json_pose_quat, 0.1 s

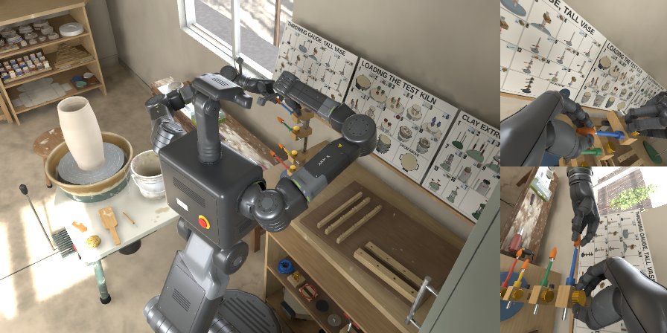R 463 51 392, 36 -28 -89, 61 79 0, 18, tips 15 30 124, 24 64 125, 6 63 125, -10 41 57, -22 42 52. L 497 178 365, -22 -93 -31, -97 23 0, 8, tips 15 -35 125, 24 -57 126, 7 -59 125, -10 -43 56, -22 -41 51. Base. Camera -620 -736 1315, 54 51 -67, 69 -73 0
{"right": {"position": [0.463, 0.051, 0.392], "rotation": [0.220, 0.313, 0.921, -0.075], "gripper": 0.018, "thumb": [0.015, 0.030, 0.124], "index": [0.024, 0.064, 0.125], "middle": [0.006, 0.063, 0.125], "ring": [-0.010, 0.041, 0.057], "little": [-0.022, 0.042, 0.052]}, "left": {"position": [0.497, 0.178, 0.365], "rotation": [0.461, 0.502, -0.634, 0.366], "gripper": 0.008, "thumb": [0.015, -0.035, 0.125], "index": [0.024, -0.057, 0.126], "middle": [0.007, -0.059, 0.125], "ring": [-0.010, -0.043, 0.056], "little": [-0.022, -0.041, 0.051]}, "base": [0.000, 0.000, 0.000]}

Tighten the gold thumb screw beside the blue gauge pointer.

{"right": {"position": [0.463, 0.050, 0.392], "rotation": [0.215, 0.381, 0.894, -0.093], "gripper": 0.003, "thumb": [0.016, 0.041, 0.122], "index": [0.023, 0.057, 0.123], "middle": [0.006, 0.057, 0.123], "ring": [-0.010, 0.042, 0.057], "little": [-0.021, 0.042, 0.051]}, "left": {"position": [0.498, 0.178, 0.364], "rotation": [0.460, 0.502, -0.634, 0.366], "gripper": 0.000, "thumb": [0.018, -0.048, 0.121], "index": [0.022, -0.050, 0.123], "middle": [0.006, -0.054, 0.122], "ring": [-0.010, -0.043, 0.055], "little": [-0.022, -0.042, 0.051]}}
